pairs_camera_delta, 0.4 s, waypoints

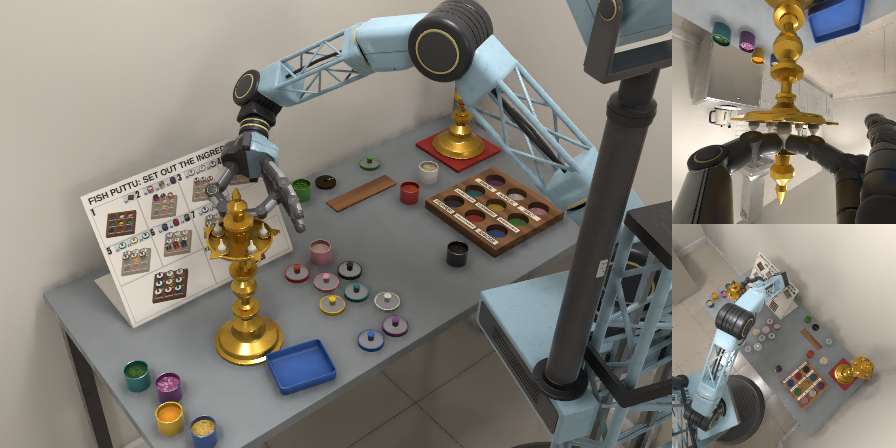R -179 -13 1572, -8 91 -42, 100 6 -6, 0, tips 0 -14 158, 30 109 168, 0 10 160, -30 110 167. Base. Camera 1284, 0 -78 -63

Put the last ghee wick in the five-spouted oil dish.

position x=+0 y=+3 z=+2 rotation rx=+0.0 ry=+0.1 rz=-0.1 grip=-1 thumb thumb_x=+0 thumb_y=+2 thumb_z=-1 index index_x=+0 index_y=+0 index_z=+0 middle middle_x=+0 middle_y=-3 middle_z=-2 ring ring_x=+0 ring_y=+0 ring_z=+0 | base forward=+0 left=+0 turn_left=+0.0
